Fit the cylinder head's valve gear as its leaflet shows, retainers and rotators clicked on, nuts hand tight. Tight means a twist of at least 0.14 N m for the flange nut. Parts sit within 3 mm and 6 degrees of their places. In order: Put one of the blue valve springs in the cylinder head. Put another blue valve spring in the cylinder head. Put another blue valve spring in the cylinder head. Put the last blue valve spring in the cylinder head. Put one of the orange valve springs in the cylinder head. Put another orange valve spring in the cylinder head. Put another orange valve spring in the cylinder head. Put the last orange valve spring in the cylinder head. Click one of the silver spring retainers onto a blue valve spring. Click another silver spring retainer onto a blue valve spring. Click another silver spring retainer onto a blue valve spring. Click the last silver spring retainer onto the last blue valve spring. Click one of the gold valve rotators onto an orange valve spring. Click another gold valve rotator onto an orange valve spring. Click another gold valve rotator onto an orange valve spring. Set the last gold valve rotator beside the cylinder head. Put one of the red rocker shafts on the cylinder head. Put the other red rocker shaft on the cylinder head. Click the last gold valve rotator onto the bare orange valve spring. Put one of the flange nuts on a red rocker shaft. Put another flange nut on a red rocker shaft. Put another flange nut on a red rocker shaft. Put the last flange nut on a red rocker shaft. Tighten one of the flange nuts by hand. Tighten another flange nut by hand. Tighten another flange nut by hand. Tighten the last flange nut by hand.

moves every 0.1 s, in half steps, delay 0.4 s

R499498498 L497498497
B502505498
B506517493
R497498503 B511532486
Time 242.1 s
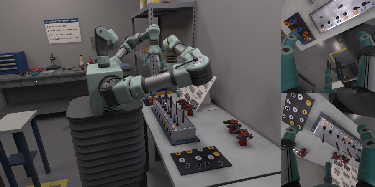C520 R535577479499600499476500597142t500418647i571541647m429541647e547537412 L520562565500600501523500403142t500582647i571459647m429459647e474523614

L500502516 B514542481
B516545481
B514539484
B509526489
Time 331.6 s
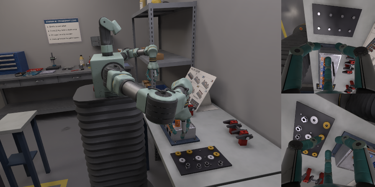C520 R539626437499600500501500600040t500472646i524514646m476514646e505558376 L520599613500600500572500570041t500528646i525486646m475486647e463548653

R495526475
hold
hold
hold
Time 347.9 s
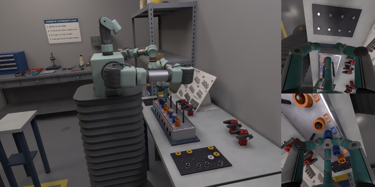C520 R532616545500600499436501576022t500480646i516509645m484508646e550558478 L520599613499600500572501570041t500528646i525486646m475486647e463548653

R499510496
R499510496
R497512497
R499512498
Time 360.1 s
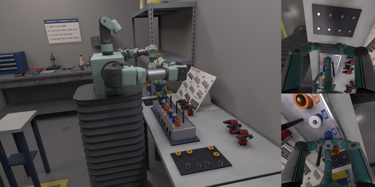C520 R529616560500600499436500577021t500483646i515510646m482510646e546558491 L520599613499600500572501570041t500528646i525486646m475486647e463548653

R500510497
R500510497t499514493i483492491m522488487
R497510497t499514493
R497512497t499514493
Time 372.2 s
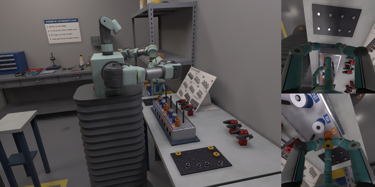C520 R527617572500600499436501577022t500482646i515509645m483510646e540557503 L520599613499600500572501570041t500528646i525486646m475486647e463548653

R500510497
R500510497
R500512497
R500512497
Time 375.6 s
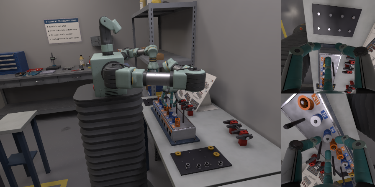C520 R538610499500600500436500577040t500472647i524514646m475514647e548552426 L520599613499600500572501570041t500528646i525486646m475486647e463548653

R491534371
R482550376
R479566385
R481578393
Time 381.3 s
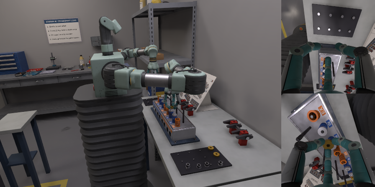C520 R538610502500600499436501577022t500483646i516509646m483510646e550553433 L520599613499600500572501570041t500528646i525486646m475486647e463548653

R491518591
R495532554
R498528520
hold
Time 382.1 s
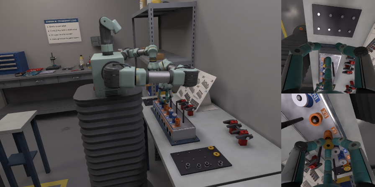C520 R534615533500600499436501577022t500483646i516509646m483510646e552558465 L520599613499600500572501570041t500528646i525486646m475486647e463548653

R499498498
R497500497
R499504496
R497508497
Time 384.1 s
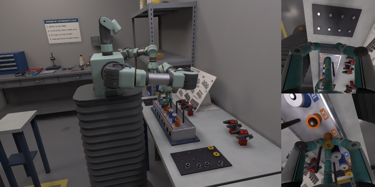C520 R534620533500600499436501577022t500482646i516510646m483509646e552561465 L520599613499600500572501570041t500528646i525486646m475486647e463548653

R501492502t500502499i497499499m504498499
R501474502t500499500i501500500m499500500
R500454494t500498500i502501500m498501500
R500440466t500497499i501501499m497502499
R502444428t500496500i502502500m497502500
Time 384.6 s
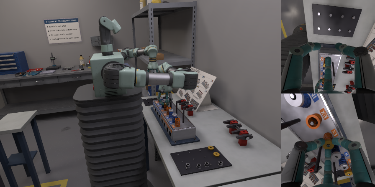C520 R534620533500600499436501577022t500482646i517510646m483509646e552561465 L520599613500600500572501570041t500528646i525486646m475486647e463548653

R504462392t500493500i505503500m495503500
R509478374t500494501m496503501
R513492369
R518498372
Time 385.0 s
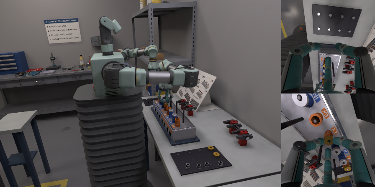C520 R534613531500600499436501577028t500479646i519511646m481511646e553555460 L520599613499600500572501570041t500528646i525486646m475486647e463548653

R518500375
R518498375
R519498374
R525500374
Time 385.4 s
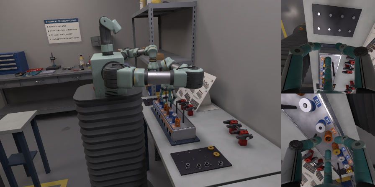C520 R537609509500600500436500577038t500473647i523513646m477514647e551553437 L520599613500600500572500570041t500528646i525486646m475486647e463548653

R536508378
R550516385
R566526398
R576534410
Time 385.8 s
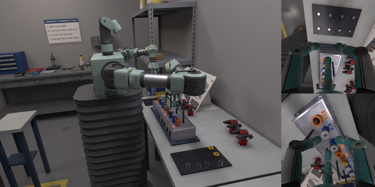C520 R541610487500600500436500577039t500473647i524514646m476514647e542552413 L520599613499600500572501570041t500528646i525486646m475486647e463548653

R586542422
R591548431
R589558438
R585568442
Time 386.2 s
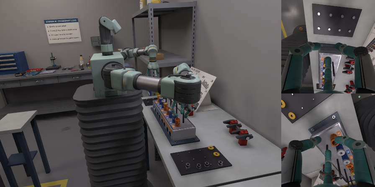C520 R550613467500600500436500577039t500473647i524514646m476514647e532552398 L520599613500600500572500570041t500528646i525486646m475486647e463548653

R576580444
R568586448
R552574459
R537554472
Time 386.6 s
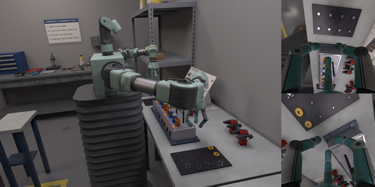C520 R567623455499600499436500577039t500473647i524514646m476514647e529556396 L520599613499600500572501570041t500528646i525486646m475486647e463548653

R518528485
hold
hold
hold
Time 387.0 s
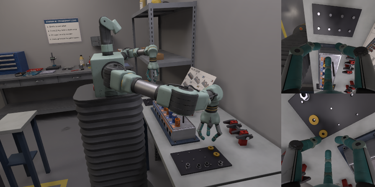C520 R579637446499600499436500577039t500472647i524514646m476514647e530562398 L520599613499600500572501570041t500528646i525486646m475486647e463548653

R497514500
R497530500
R497546500
R498544501t500504500i497498500m504498500
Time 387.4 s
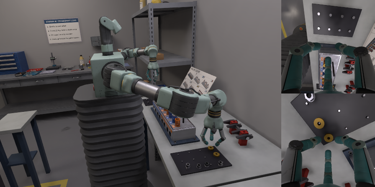C520 R581640445500600499436500577039t500472647i524514646m476514647e530563398 L520599613499600500572500570041t500528646i525486646m475486647e463548653

R498532501t500512500i490494500m510494500
R497516500t500504499i495497499m505497498
R497502500t500502500i498499500m502498500
Rt500504498i496498498m504497498
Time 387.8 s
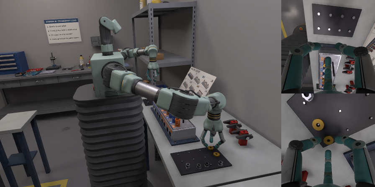C520 R580646445500600499436500577039t500473647i524514646m476514647e531567399 L520599613499600500572501570041t500528646i525486646m475486647e463548653

Rt500511497i488493495m513493495
Rt500513495i485492493m516491492
Ri486492493
hold
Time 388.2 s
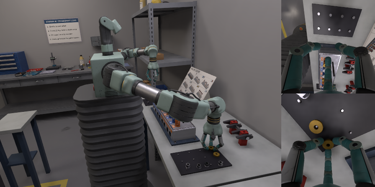C520 R580649445500600499436500577027t500479646i519511646m482510646e531568400 L520599613499600500572501570041t500528646i525486646m475486647e463548653

R497496500
R497494500
R497492500
R497486500
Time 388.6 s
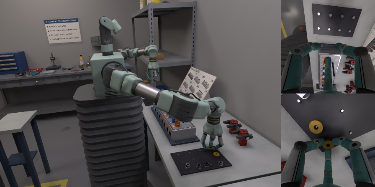C520 R580649445500600499436500577023t500481646i517510646m483510646e531568400 L520599613499600500572501570041t500528646i525486646m475486647e463548653

R497470500
R496450501
R484422509e504454492
R467404520e500446487
R439404533e493450482
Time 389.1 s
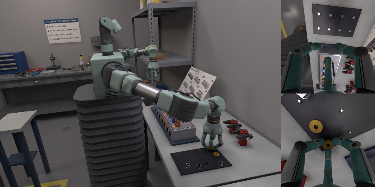C520 R580647445500600499436501577023t500481646i517510646m483510646e531567399 L520599613499600500572501570041t500528646i525486646m475486647e463548653

R415418542i485493493m516491492e489468483
R403432550t500513493i483492491m518489490
R403436553t500515493i481491490m519488489
R406438556i481490489m521488488
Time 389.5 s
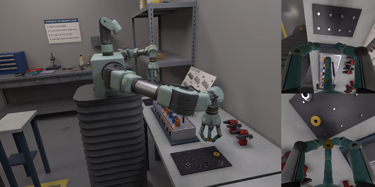C520 R576632448500600499436501577023t500481646i517509646m483510646e529558396 L520599613499600500572501570041t500528646i525486646m475486647e463548653

R404438560t500515493
R411442572
R420450585
R438464604
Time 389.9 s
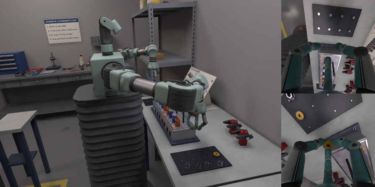C520 R558620457501600499436501577022t500482646i516510646m483510646e528554394 L520599613499600500572501570041t500528646i525486646m475486647e463548653

R452476616
R465490623
R472498625
R476500624
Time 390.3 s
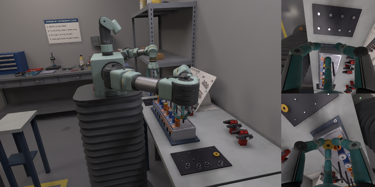C520 R544611472501600499436501577022t500482646i516509645m483510646e535552402 L520599613499600500572500570041t500528646i525486646m475486647e463548653

R479498625e547506633
R482502622t500512494i484493492m518490490e535506632
R487508615t500510495i487495494m515491492e525506626
R491522583t500510496m516491492
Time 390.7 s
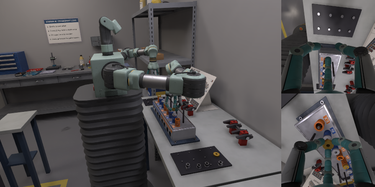C520 R539611494500600499436501577022t500482646i516509645m483510646e547554425 L521599613499600500572501570041t500528646i525486646m475486647e463548653

R496532548i487494494
R497526515t500511495m517491491
Rt500510495m516491491
R497500497
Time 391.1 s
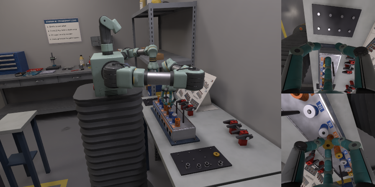C520 R536612515500600498436501577022t500482646i516510646m483510646e552555447 L520599613500600500572501570041t500528646i525486646m475486647e463547653

hold
hold
hold
hold
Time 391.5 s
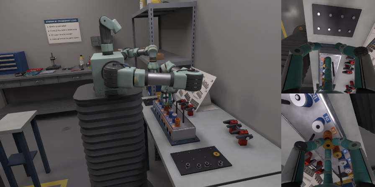C520 R536616518500600499436501577022t500482646i516510646m483510646e552558449 L520599613499600500572501570041t500528646i525486646m475486647e463547653

R499498496
R499502496
R499506496
R497508497
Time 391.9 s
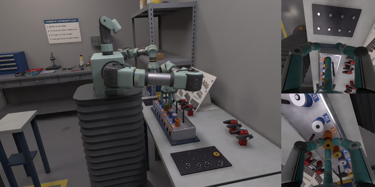C520 R536616518500600499436501577022t500482646i516510646m483510646e552558449 L520599613499600500572501570041t500528646i525486646m475486647e463548653

R499510498
R499510498
R499510498
R500510497
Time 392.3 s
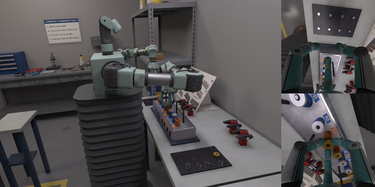C520 R536617518500600499436500577022t500482646i516510646m483510646e552558449 L520599613499600500572501570041t500528646i525486646m475486647e463548653

R500512497
R500514497
R499512498t500512495i485493493m518490491
R499510498t500513494i483492491m519489489
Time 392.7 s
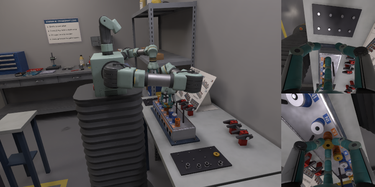C520 R536619518500600499436501577022t500482646i517510646m483510646e552560449 L520599613500600500572501570041t500528646i525486646m475486647e463548653

R499498498t500515493i480491490m521488488
R500496497
Rm520488488
hold
